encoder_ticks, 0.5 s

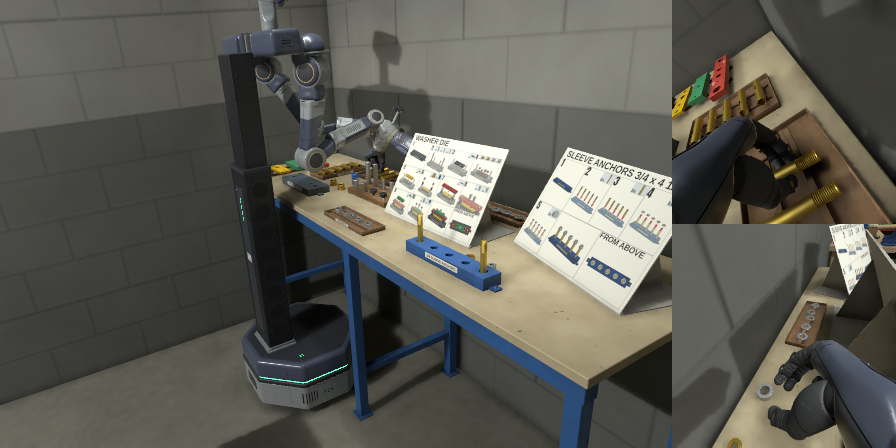R joints 52 -4 -55 106 138 70 -75, 481 -292 142, 61 3 -79, 5 -100 0, 25, tips 14 27 124, 23 66 125, 6 67 125, -10 40 66, -21 39 59. L joints -41 39 9 42 141 98 -50, 499 42 25, 14 1 -99, 4 -100 0, 10, tips 15 -35 124, 24 -60 126, 6 -60 126, -10 -41 57, -21 -40 51. Torso joints 744. Base. Camera -664 -1761 595, 42 83 -35, 87 -48 -8
2638,2004,1424,3255,3614,2849,1190,25,14,27,124,23,66,125,6,67,125,-10,40,66,-21,39,59,1587,2492,2149,2524,3648,3162,1479,10,15,-35,124,24,-60,126,6,-60,126,-10,-41,57,-21,-40,51,744,0,0,2048

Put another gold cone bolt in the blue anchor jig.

2638,2003,1424,3255,3613,2848,1190,25,15,27,124,23,65,125,7,66,125,-10,40,66,-21,39,59,1579,2462,2147,2639,3632,3216,1441,0,17,-47,120,23,-54,123,6,-54,123,-11,-42,56,-22,-42,51,745,0,0,2048
